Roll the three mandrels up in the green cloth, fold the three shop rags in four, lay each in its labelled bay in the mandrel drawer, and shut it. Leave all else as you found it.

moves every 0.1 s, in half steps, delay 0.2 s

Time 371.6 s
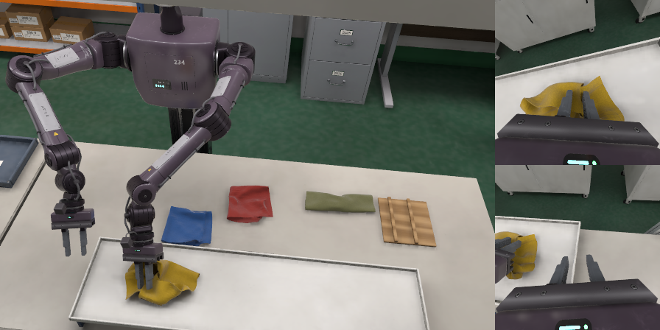C546 R382792438506577436400500491034e340704539 L433808420507573432408531524002e480723512

L508498503
L506498503
hold
hold
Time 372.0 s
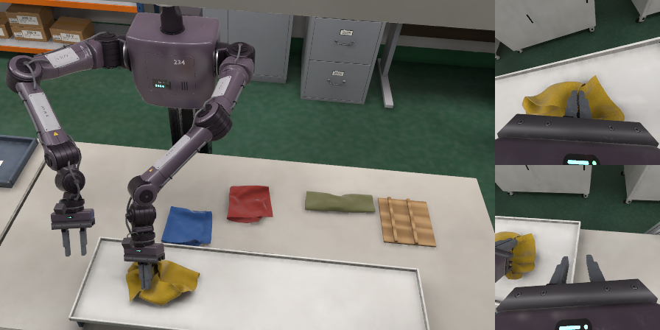C546 R382792438506577436400500491034e340704539 L434808420507573432408531524002e481723512

hold
L509492505500504502500
L515482507500508504500
L521472510503512506500
L525466512505516508500
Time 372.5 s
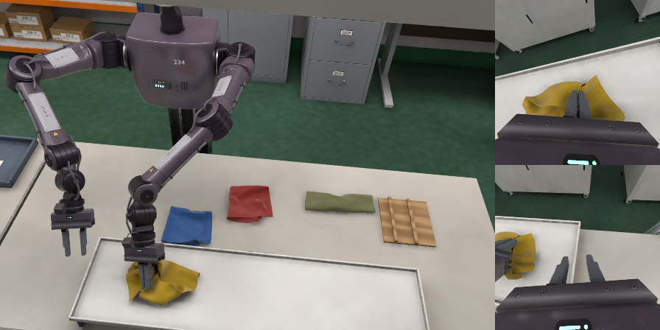C546 R382792438506577436400500491034e340704539 L434807420505573432408530526002e485720511

L527464513505518510500
L528464515503518510500
L528464515503518510500
L525466514505516510500
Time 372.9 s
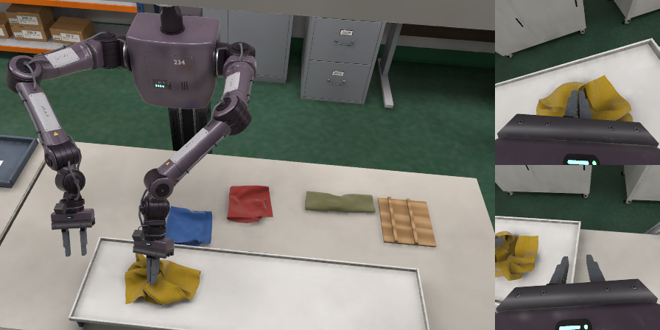C546 R382792438506577436400500491034e340704539 L440800423492575434411524538002e501711509

L521474512503514508500
L515480509502510504500
L509488505
hold
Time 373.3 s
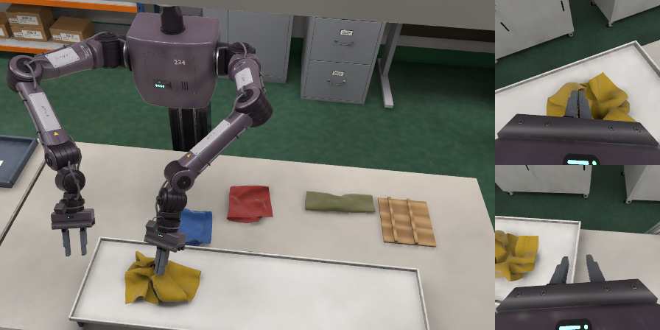C546 R382792438506577436400500491034e340704539 L445794425481575437414518548002e512706511

hold
hold
hold
hold
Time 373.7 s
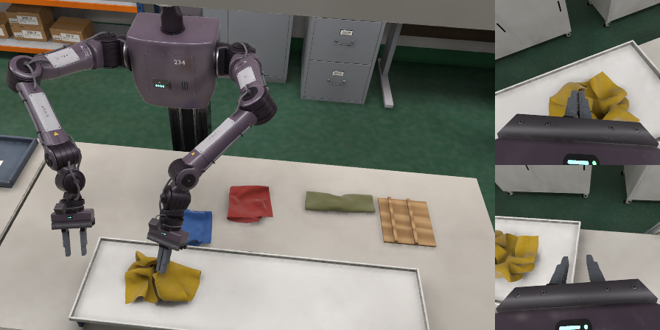C546 R382792438506577436400500491034e340704539 L445793425480576438415518549002e513706511

hold
L500500502
hold
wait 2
R514502499498502502500 L506494503500506502500
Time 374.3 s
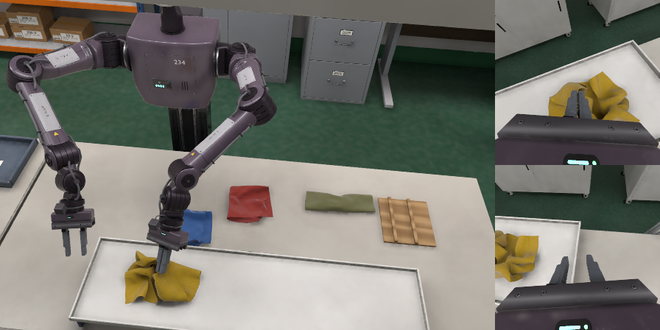C546 R382792438506577436400500491034e340704539 L445793425480576438415518549002e512706511

R529506491498504500500 L513492505502512502500
R547510483498506500500 L520492504504516502500
R558510478496508500500 L524492504506520501500
R562510478494508501500 L525490506506522499500
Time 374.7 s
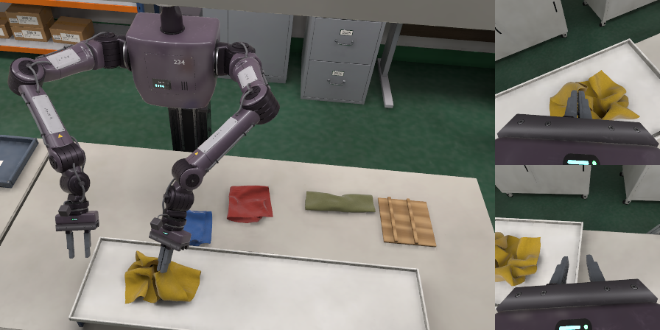C546 R389794435503576435400500495034e345706535 L447792426474577442420516557002e516705512

R560510478494510501500 L521488508506522499500
R558512478494510501500 L521488508508522499500
R558512478494508501500 L521488508508522501500
R558514478496508500500 L523490508506522501500
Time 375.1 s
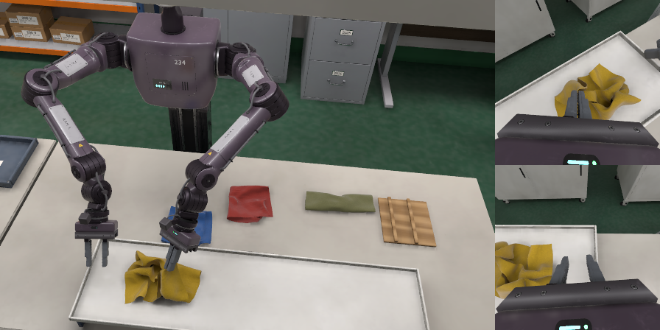C546 R401796430499573432400500501034e356710528 L452790426466580450429513569002e522703514

R560514476496510500500 L523490506506522499500
R560512476494510501500 L523490506506522499500e508512501
R556510478494508501500 L521488508506522501500e510518499
R545508486496506500500 L519490508506518499500e502512498
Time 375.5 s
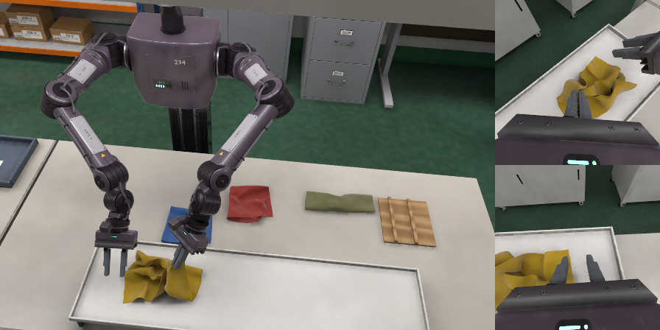C546 R414800424494571430400499508034e371716522 L456788427458582460442510581002e526703515

R531504491496506498500 L511492507504512500500e494504497
R514502499 L505496506502506500500
hold
hold
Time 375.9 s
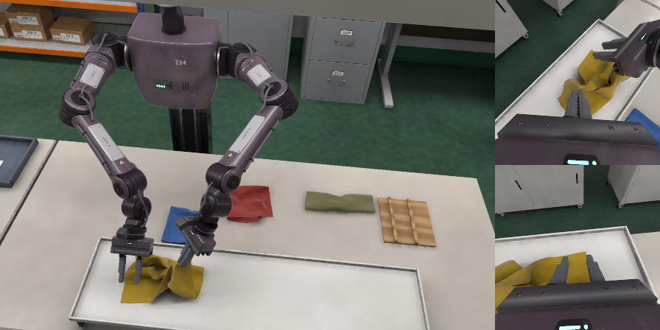C546 R422801421491569428401500512034e380720521 L460787428454583467450507586002e527704515

hold
L498498502
R498498502
hold
R498502500500498500500
R498508496502496500500
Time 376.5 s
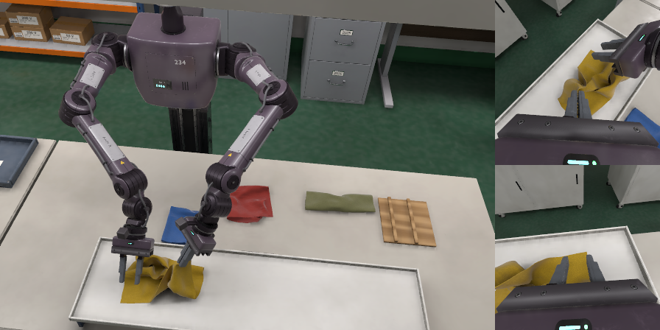C546 R422801421491569428401500512034e380720521 L460787428454583467450507586002e527704515

R497516490502494500500
R496524482502490500500
R496526480502488500500
R495524486500492500500
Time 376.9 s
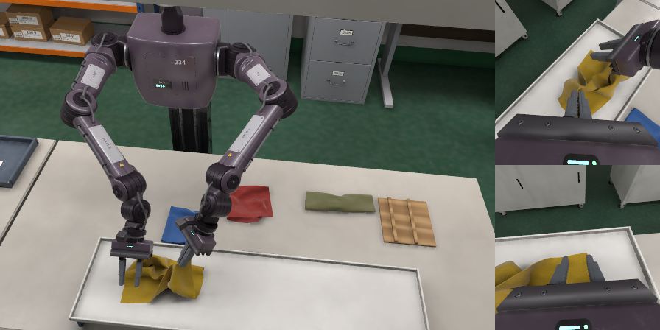C546 R422805418495570429400500507034e381723521 L460787428454583467450507586002e527704515

R493522493500494500500
R496520498500496500500
R498516500
R500514502
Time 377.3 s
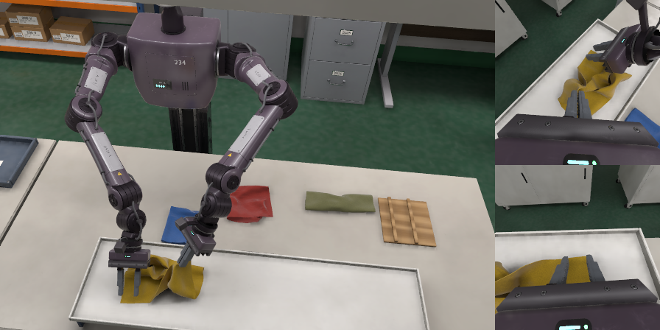C546 R421811415498571430400500502034e383727521 L460787428454583467450507586002e527704515

R498508502
R496502502500498500500
R496502504
hold
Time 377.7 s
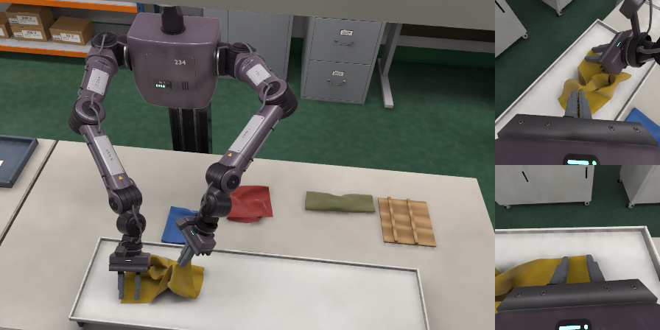C546 R421813415499571429400500502034e384728521 L460787428454583467450507586002e527704515

hold
R496502504500500500495
hold
hold
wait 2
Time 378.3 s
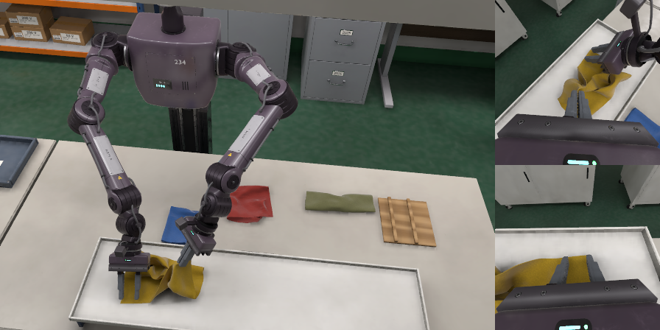C546 R421813415499570429400500501034e384728521 L460787428454583467450507586002e527704515

hold
R498502504502502500496
hold
R502502504500500500495
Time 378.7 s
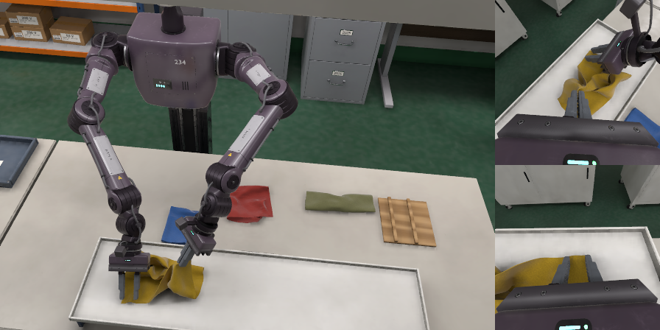C546 R421813415499571429400500502025e385728521 L460787428454583467450507586002e527704515

R505502506
R505502506500500500496
R505502506
R505502506502500500495
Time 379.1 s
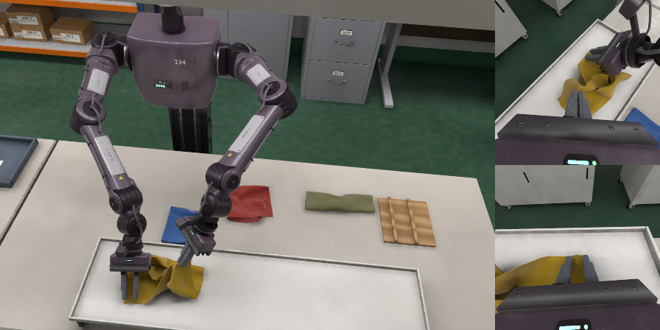C546 R422813415499570429400500502016e385729521 L460787428454583467450507586002e527704515

R505502506
R503502506502500500497
R505500506
R505500506500500500497
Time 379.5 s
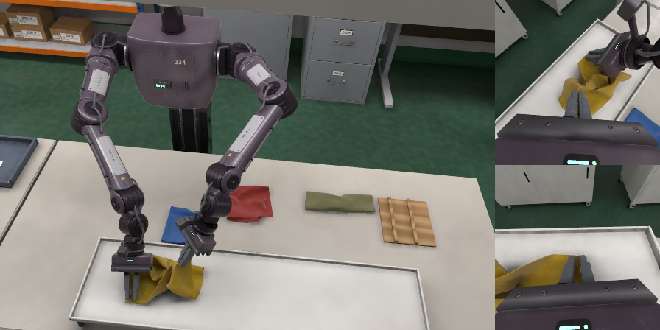C546 R423813415499571429400500502007e386729521 L460787428454583467450507586002e527704515

R505500506
R502500504
R502502504
R503502506
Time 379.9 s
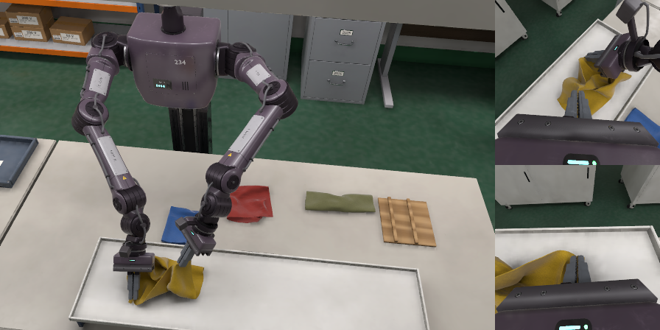C546 R425813415499570429400500502003e387729521 L460787428454583467450507586002e527704515

hold
hold
hold
R495486511 L498488504498504498500
R491470515 L499474506498508496500
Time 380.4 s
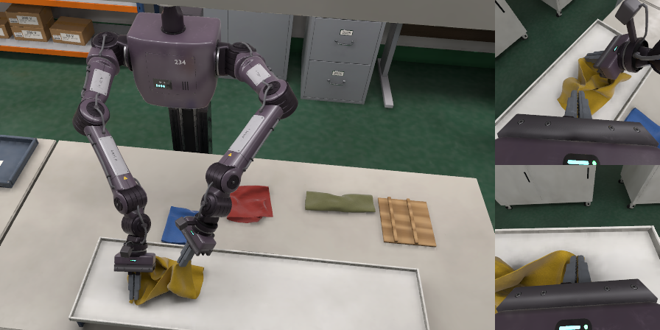C546 R425813415499570429400500502003e388729521 L460787428454583467450507586002e527704515

R486446519500502500500 L499458510496514496500
R484432526502502500500e472448499 L497448512493518495500
R482422526 L499444514493518495500
R482422526502502500500 L499442514495518494500
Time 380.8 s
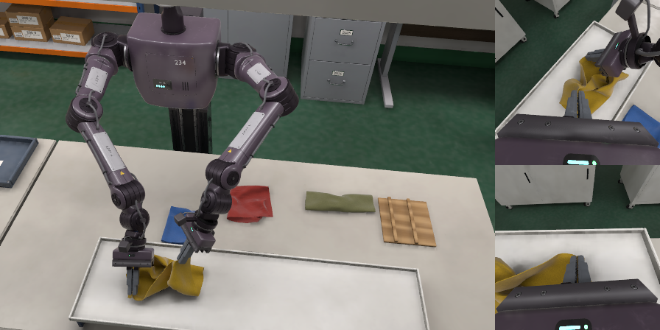C546 R423805418498571429400500502003e380720521 L460780429454583468457510590002e528699517

R482426524 L497444514495520494500
R482428524 L496446517493520495500
R482428524500502502500 L496450520493516495500
R484426526502502500500 L498452522494514497500
